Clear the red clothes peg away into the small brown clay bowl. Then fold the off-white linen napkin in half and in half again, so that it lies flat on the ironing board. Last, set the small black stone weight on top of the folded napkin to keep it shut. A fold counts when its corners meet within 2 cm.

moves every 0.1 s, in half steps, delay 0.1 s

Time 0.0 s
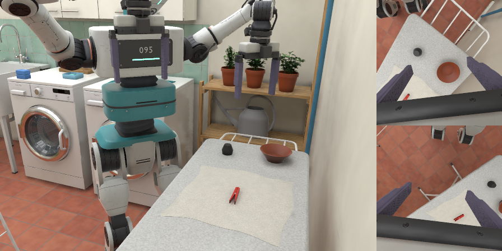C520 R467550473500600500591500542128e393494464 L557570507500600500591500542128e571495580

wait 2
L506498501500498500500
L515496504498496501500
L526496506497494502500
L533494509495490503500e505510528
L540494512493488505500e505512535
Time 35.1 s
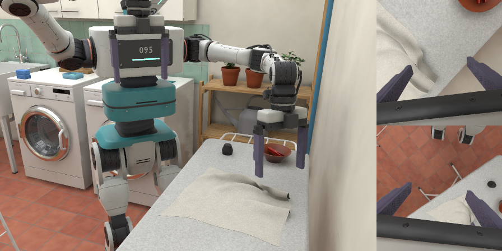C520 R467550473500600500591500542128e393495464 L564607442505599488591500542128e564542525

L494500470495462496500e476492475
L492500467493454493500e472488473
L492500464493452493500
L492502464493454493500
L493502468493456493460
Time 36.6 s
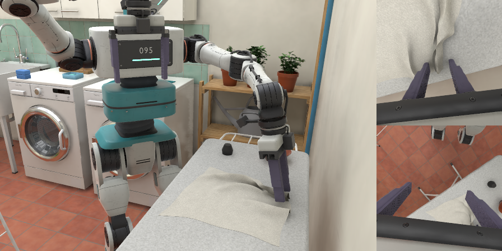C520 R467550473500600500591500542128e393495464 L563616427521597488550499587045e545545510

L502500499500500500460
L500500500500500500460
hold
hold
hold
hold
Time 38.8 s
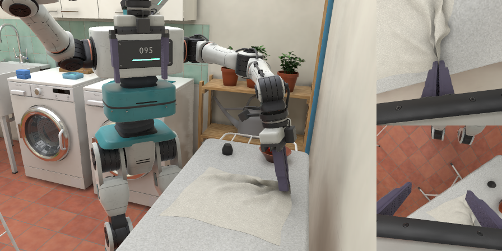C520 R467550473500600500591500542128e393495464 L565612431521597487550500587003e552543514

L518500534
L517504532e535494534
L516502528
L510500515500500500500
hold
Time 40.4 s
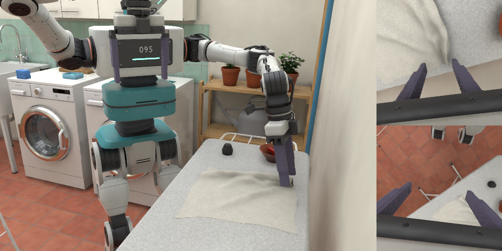C520 R467550473500600500591500542128e393494463 L570611440521597487550500587060e563542523

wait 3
L497496499
L493476497
L489456495500502500500
L487448495
L487454495
L492474496
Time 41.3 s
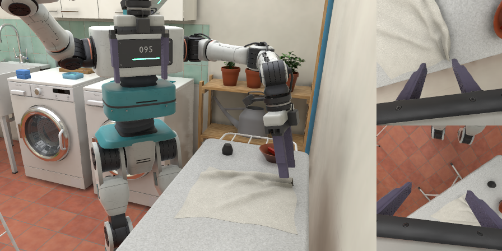C520 R467550473500600500591500542128e393494463 L568603439521597487551500586060e562539523

hold
hold
L501500502
R502502499500502500460 L500500500502502499484
R510514490501516497460 L497498499505514497500
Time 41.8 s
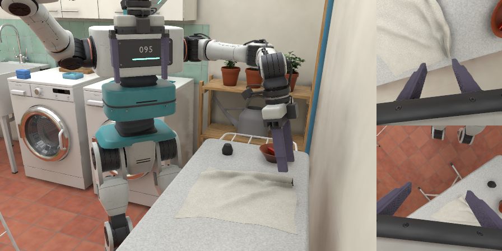C520 R467550473500600500591500541128e393494463 L567600439521597488551500586060e561537522

R521530481504532495460 L492496498507526495500
R531542474505542494500 L492496496508534494500
R536546471503548493460 L493498493510540493500
R529536478503546493460 L497500495513546491500
R519524485503542493460e499502503 L499500496515550490500
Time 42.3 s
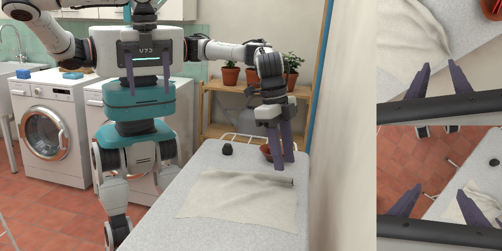C520 R474560467505600503600495504063e396498461 L565599438523597489577489563044e559537520

R515518487503542493477 L499500496514550493500e488492489
R517520486504540495500 L499502496514550493500
R522528483504540495500 L504502495513552491500
R524536479504540495500 L501506494515552490500
R529536478504540495500 L502504492515550490500
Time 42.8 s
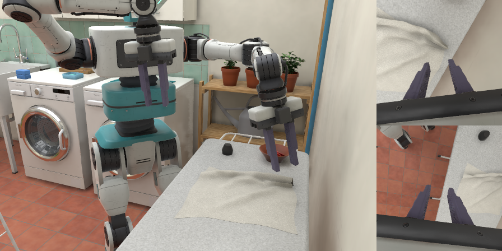C520 R480567462511599503593491464040e397499460 L566599436526596491596476516044e556536517

R529536478505540497500 L502504492513550491500
R528534476504540495500 L503506493514550493500
R528536476504540495500 L503506493516550492500
R526536478504540495500 L502504492515552490500e490496492
R526536478504540495500 L502504492513552491500
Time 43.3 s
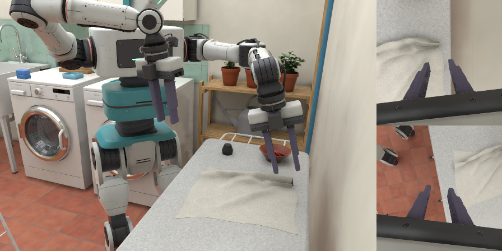C520 R488577456516599502572490431040e403502459 L566601434529595491589470466044e553536515

R529536478504538495500 L503504493514550493500
R529536478504536495500e523508501 L504506492516550492500
R528534476504536495500 L503506491518550490500
R526534478505534497500 L504504492518548490500e482498488
R526536478505534497500 L504506492518550490500e487494495
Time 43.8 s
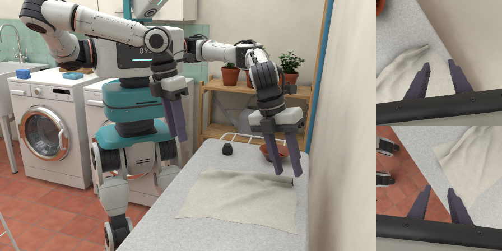C520 R496587450520598501543492410040e410505458 L567602432532594492560473424044e549536512

R529538478505534497500 L504508492518550490500
R529536478504534495500 L503506491518550490500
R528534476502534496500 L505504489518550490500
R528536476503534498500 L506506491518548490500
R529536478505534497500 L504508492516550492500
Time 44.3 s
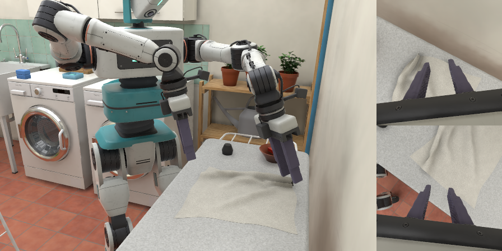C520 R503597444522598498514495401040e416510458 L568604430536593492520484403044e546537511

R526536478505534497500 L506508491516550492500
R525532480504532495500 L506506491515546490500
R522526483502526496500 L503506493513538491500
R515520487502518499500 L502504496511528495500
R507510493502510499500 L502502499505514497500
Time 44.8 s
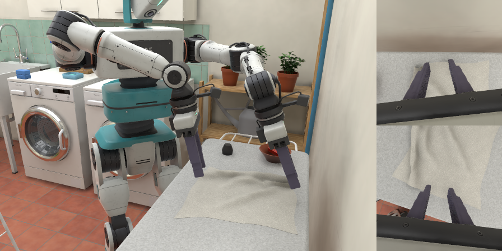C520 R510606439523597496484500401040e425516458 L570606428539591489475499403044e545538510

L499500498
hold
R500500500
R500504500 L500504500
R501524502 L500522500499500503500
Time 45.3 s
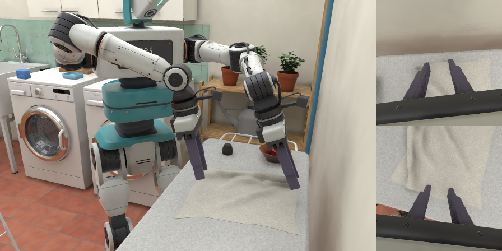C520 R510607438524597496482500402040e425517458 L570606427540591489474500403044e545539510

R501542502 L500542500501500504500
R501550502 L500550500502500503500
R500544500 L499544498
R501524502 L500526500
R500506500497502499500
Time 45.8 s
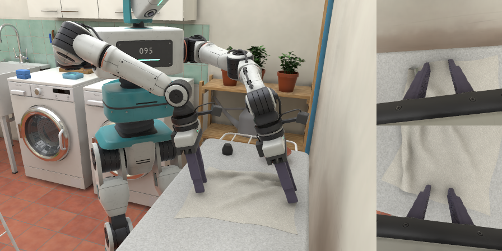C520 R510617439524597496482500402040e427522457 L570617427538592490474500404044e543544509

R500500500
R500500500500500500500
L500500500501500502500
Le500492500
hold
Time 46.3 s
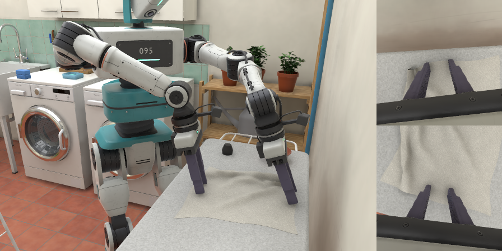C520 R510617439524597495482500402040e427522457 L570617428537592490474500404044e543544509

hold
hold
R502502499 L502502499
R502506499 L502504499
R501508502 L500506500
R503510501 L502508499
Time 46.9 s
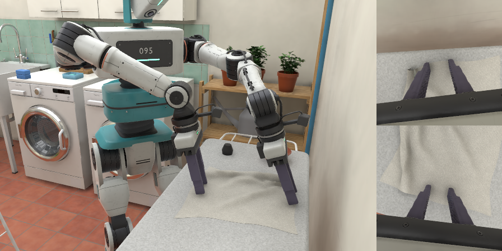C520 R510617439524597495482500402040e427522457 L570617427537592490474500404044e542544509

hold
hold
R503510501500500500490 L502508499500500500490
R503510501500500500490 L502508499500500500490
R503508501500500500490 L502508499498500501490
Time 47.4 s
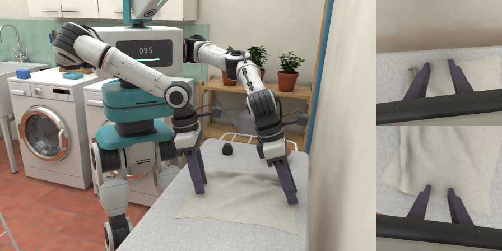C520 R511617439524597496482500402032e427523457 L570617427538592490474500404044e542545508

R501508497500500500490
R501508497500500500490 L502510499500500500490
R499508498498500501490 L501510497500500500490
R499510498498500501490 L501510497501502502490
R499510498500500500494 L501510497501502502490
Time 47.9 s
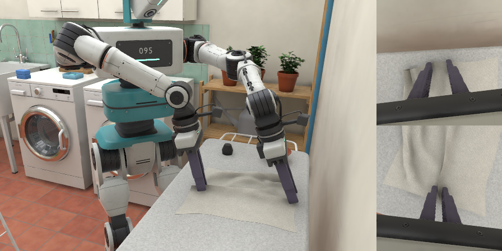C520 R511617439524597495482499402011e427523457 L570617427537592490473500404025e542545509

R498508497500500500495 L501510497500500500490
R499510498 L500510500500500500490
R500510500501500502495 L500510500498500501490
L502510499500500500490
L502510499501500502493
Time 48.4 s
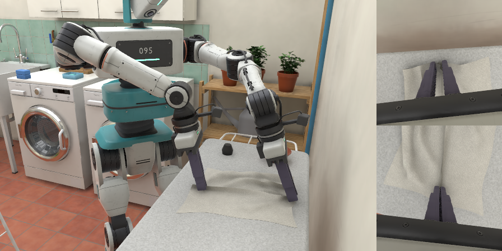C520 R511617439524597495482499402002e427523457 L570617427537592489473500404011e543545509

L502510499501500502494
hold
hold
R498508501
hold
hold
R500510500
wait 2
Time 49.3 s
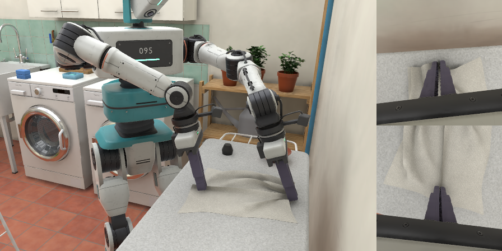C520 R511617439524597495482499402002e427523457 L570617427537592489473499404006e542545509

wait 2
R497484499 L503486501
R496456501 L503458501
R496430501 L503430501
R494420502 L502418506501498497500
R495418496501498502500 L503418512501494497500
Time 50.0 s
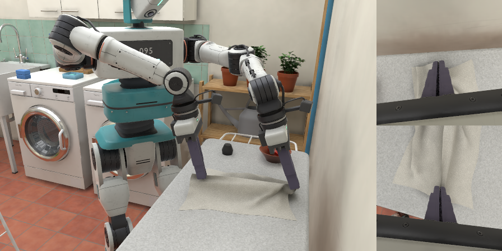C520 R510604439525597495482500402002e424516458 L570604428537592490474500404002e544538509

R496420491501492502500 L506420520501488497500e513454508
R499424481501480502500 L508424533502476499500e508450512
R502430474501468502500 L509428545500464500500e508458509
R507440471500460500500 L509438552500458500500
R511448466497458499500 L509446559502454499500
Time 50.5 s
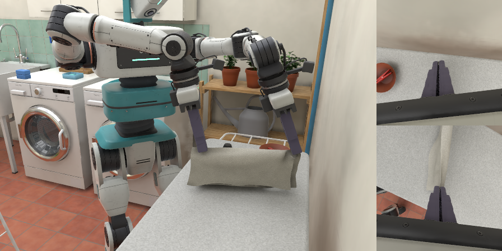C520 R511583433525597501505500400002e424512459 L571584437539592499498499400002e548526513

R515462465492458498500 L502460564502452499500
R518474466486458497500 L498472564502452499500
R522488468482458495500 L492486563503452501500
R525494469480460492500 L489494558501454502500
R527496469479462487500 L486498553500456500500e516490513
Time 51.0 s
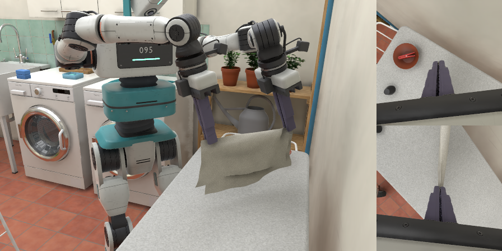C520 R516577424528596500543487411002e432516461 L569577454535592516541500409002e553523517

R528500474480462485500 L483500550502458499500e509478513
R526502478478464481500 L482502544503458501500e502480506
R526502482477464480500 L480502538503458501500e498480508
R529504483480466477500 L479504533501460502500e499480506
R533506485482468474500 L478506532501464502500e503484508
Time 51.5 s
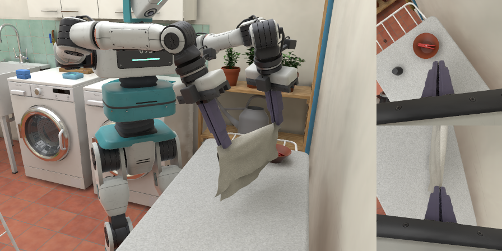C520 R524577419546589495566462436002e427520458 L564577465527592528573500431002e555517520

R538506484483468471500 L476508533500464500500e507486510
R538506484485468471500 L474508532502466499500e504486509
R535508488488472475500 L476508529503470501500e501486509
R529508490488478479500 L480506523501474502500e506490508
R516504492491488487500 L488504515
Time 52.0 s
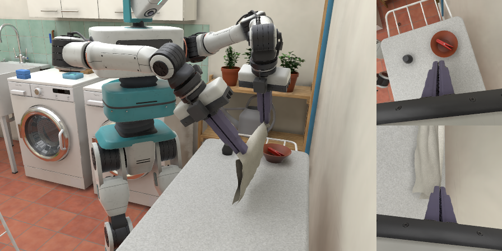C520 R534579416567574500568438461002e425531455 L557579472517592535590500456002e556514523

L496502505500496500500
hold
L501500502
hold
hold
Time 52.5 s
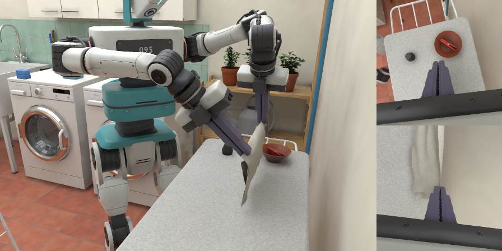C520 R535580416569573501568436463002e424532454 L557579473516592535591500458002e557514523

hold
hold
hold
hold
hold
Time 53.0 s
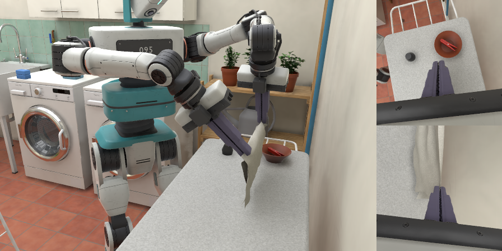C520 R535580416569573501568436463002e424532454 L556579473516592535591500458002e557514523

hold
hold
hold
hold
hold
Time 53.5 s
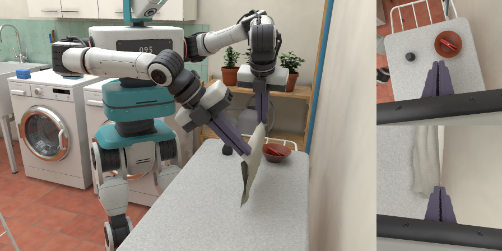C520 R535580416569573501568436463002e424532454 L556579473516592535591500458002e557514523

hold
hold
R487520499501502504500 L492520506503502501500
R477540501503502508500 L480538509
R466540506506500515500 L469540514
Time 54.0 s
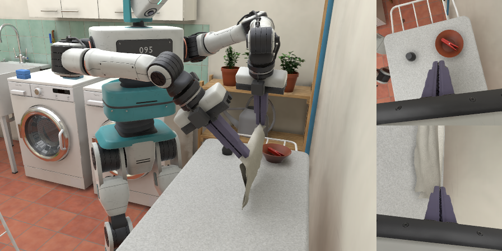C520 R533584416567574501569438462002e423533454 L554583474516592536591500458002e557515523

R456532510508500526500 L459534518
R447528514510502529500 L453530523
R442528518510502529500 L446530524e499502498
R439532517509502530500 L444532524e495500496
R441534516510502532500 L445534523
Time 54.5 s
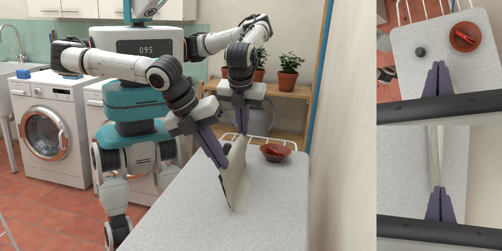C520 R519593421547588509582460458002e423531454 L541592479517592536591500458002e558516523

R444536517510502529500 L448538523
R445538516509502528500 L451540524
R449540513507500524500 L453540520
R455540512505500521500 L459540518
R458542509504502519500 L464542518
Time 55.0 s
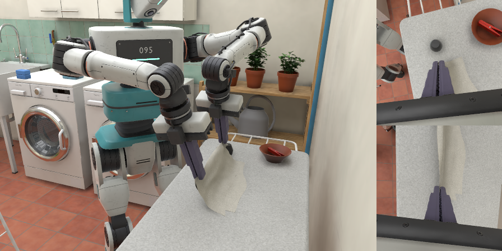C520 R506603426527595517588483456002e425533454 L527603484517592536591500458002e556520520

R462540509505502518500 L467542515
R467538505504502517500 L470538513
R472536505502502513500 L475538512e490514490
R475534505502502511500 L479536512e492512491
R476528504501500509500 L482530510e492512491
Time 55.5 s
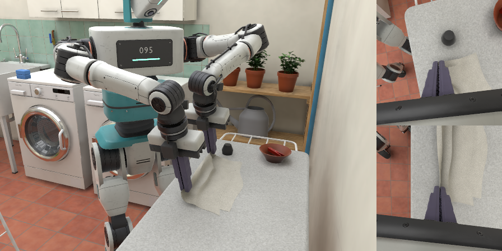C520 R499613429516597520589495455002e426536455 L520612486516592536591500458002e554524517

R484516501500500507500 L490518507
R491506497
hold
hold
R500500500500500500500 L500500500500500500500
hold
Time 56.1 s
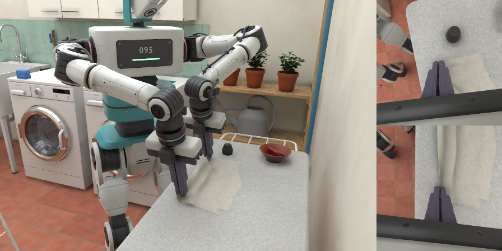C520 R497616429513597522590498456002e426538455 L518615487516592535591500458002e553525516

hold
hold
R500500500500500500500 L500500500500500500500
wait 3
R499500498498500501520 L500500500500500500520
hold
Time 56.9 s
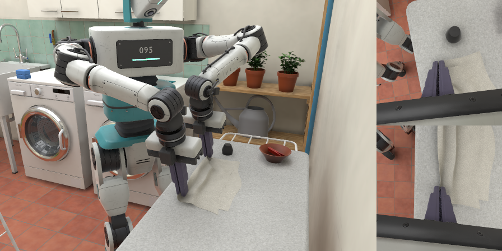C520 R497616430514596522590497456002e426538455 L518615487516592535591500459002e553525516

hold
hold
hold
hold
hold
R494474499498504504510 L498476501503504501510
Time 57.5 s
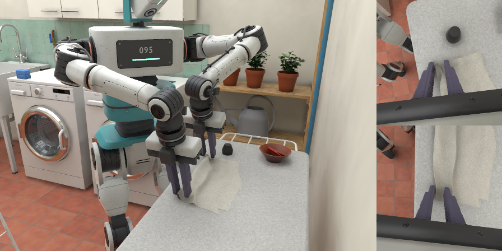C520 R497616429513597522590497456022e426538455 L518615487516592535591500459022e553525516

R491448497498506504500 L498452504
R497446495500514500500 L500452500498502501500
R505462497502526499500 L505464494497500502500
R509480496502540496500 L510480490495498503500
R509492496502550496500 L509494492491498504500
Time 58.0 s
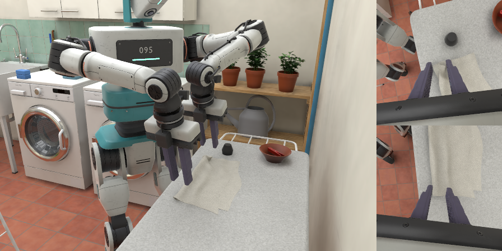C520 R497605428517597518579498439032e421531453 L519605486515593533591501458032e555520519

R508496494501552494500 L509498492489498505500
R511498495501552494500 L510500490489496505500
R513500494503554493500 L512502489491496504500
R513500494503554493500 L514502488491496504500e517494518
R513500494501554494500 L512500489491496504500e518494519
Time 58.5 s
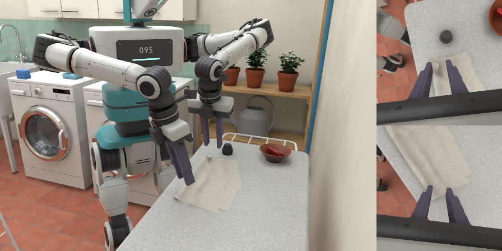C520 R500604427529595508538496408032e413528452 L522605483510597524592500460032e560519524

R514500495501554494500e492474503 L512500489489498505500e518496519
R514498495501554494500 L514500488488498503500
R513498494502552496500 L514500488489496502500
R513500494504552495500 L512500489491496504500
R513500494501554494500 L512502489489496505500
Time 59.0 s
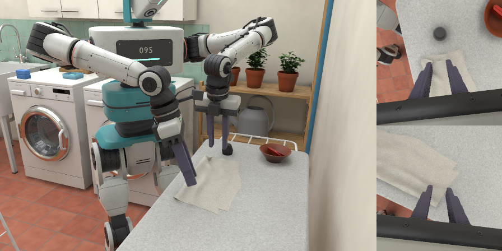C520 R504604425534594493488497401032e413521453 L526605480506599514593500463032e565519529

R513498494501554494500 L512502489489496505500
R514498495501554494500 L512500489489498505500
R513500494501554494500 L514500488489498505500
R511500495501552494500 L514502488491496504500
R511500498501544494500 L510502490492496503500
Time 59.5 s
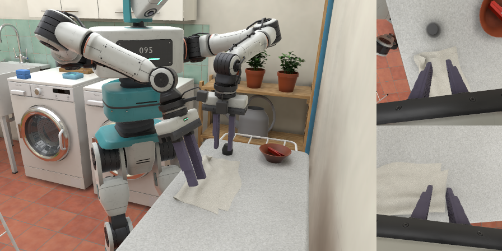C520 R508604424531592477440500420032e419514457 L529605477501600504594500466032e569520535

R508500497501534497500 L507500493494498502500
R505500497502518499500
R502498499500506500500
L500500500
R500500500
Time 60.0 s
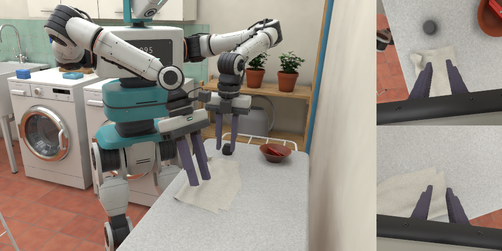C520 R509604423528592472428501430032e423512459 L530605476500600501594500467032e571520537

R502502499500498500500 L500502500500500500497
R508508497500486500500 L502506499498500501500
R515514494500472500500 L505512497
R520518491499464498500 L507516495500502500500
R522520490499460498500 L507518495
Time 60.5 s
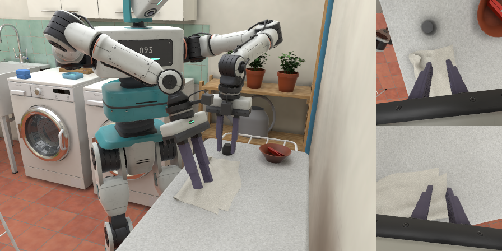C520 R512606422533592478442501418032e422518456 L531607476500600501594500467029e571522537

R522520493499460498500 L507516495497502499500
R522518493499462498500 L507516495
R517522493499472498500 L505518497
R511528495497484499500 L503520498
R506530498498492501500 L502520499
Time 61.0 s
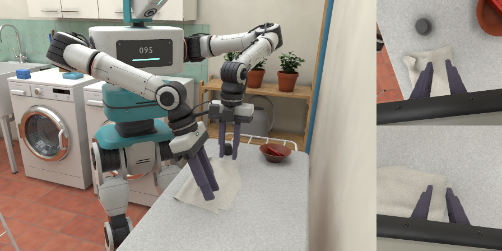C520 R517613420539591487468500405032e423529454 L533612475500600500594500466029e571524536

R503528501500498500500 L500520500e497500495
R500518500 L500512500e499498498
hold
R500500500500500500497
hold
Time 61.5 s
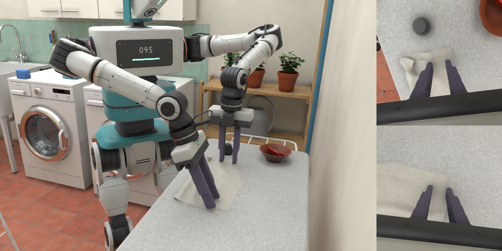C520 R517617421539591488469500405032e424532454 L533615475500600500594500466029e571525536

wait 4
R500502500
R502504499
R502506499
R502506499
hold
hold
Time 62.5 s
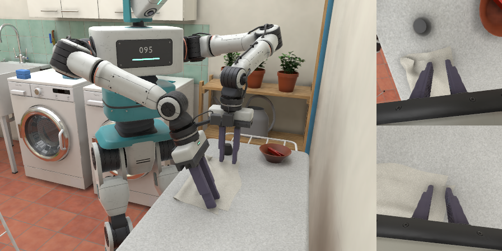C520 R517617421539591488469501405029e425532454 L533615475500600500594500466029e571525536

R502506499500500500490
R502506499500500500490
R500506500500500500490
R500506500500500500490
R499508498500500500490
R500508500500500500490
R500506500498500501490
hold
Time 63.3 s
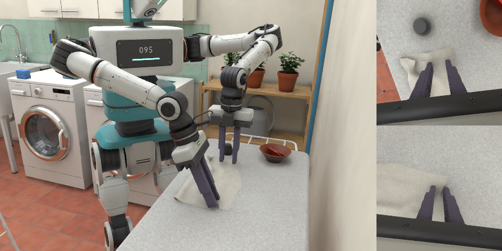C520 R518617420539591488469500405019e425532454 L533615475500600500594500466029e571525536

hold
R499508498
hold
R500508500501500502492
R499506503
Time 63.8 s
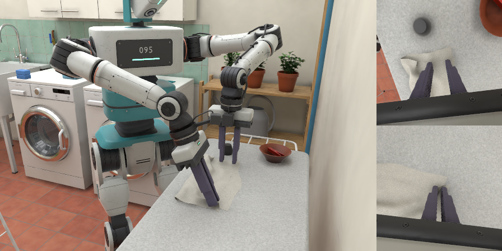C520 R518617420539591487469500405005e425532454 L533615475500600500594500466029e571525536

R501508504502500499495
hold
R499508503
hold
hold
R499508503501500502500
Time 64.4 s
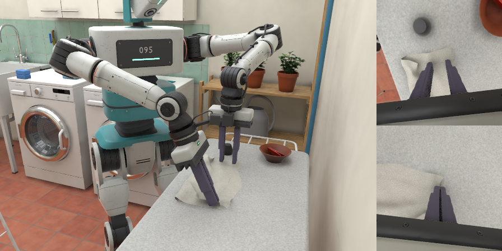C520 R518617420539591487469500405002e424532454 L533615475500600500594500466029e571525536

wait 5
L501504487
L500508476
R499510503 L499512477501500502500
L500516486
L501512494
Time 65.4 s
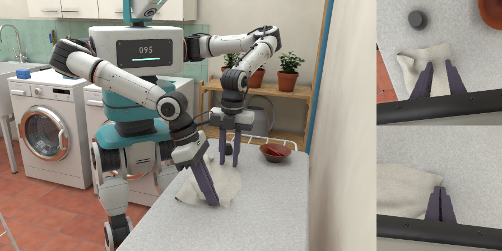C520 R518617420539591487469500405002e424532454 L533616471500600500594500466029e569526533

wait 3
L502502499
L502504499
L500504500
L500504500
hold
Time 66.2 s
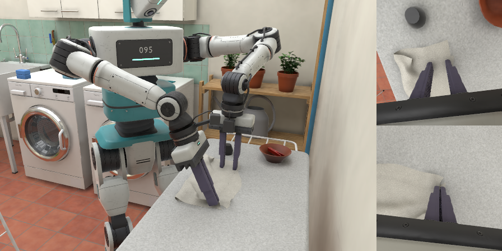C520 R518617420539591487469500405002e424532454 L533618470500600500594500466029e569527532

hold
L500504500500500500490
L500504500500500500490
L502506499500502500490
L502504499500502500490
L500504500501500502490
L500506500501500502490
